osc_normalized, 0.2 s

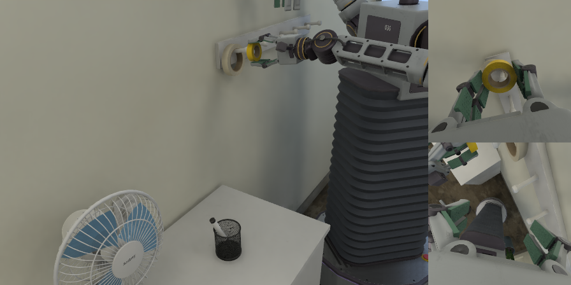R 463 -20 646, 0 0 -100, 0 -100 0, 112. L 597 109 538, 70 -70 -12, 9 -9 99, 59. Camera 859 1197 779, -8 -89 -45, -99 12 -7

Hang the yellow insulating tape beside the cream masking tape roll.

[0.000, 0.000, 0.000, 0.000, 0.000, 0.000, -1.00, -0.012, -0.030, -0.005, 0.000, 0.000, 0.000, 0.11]
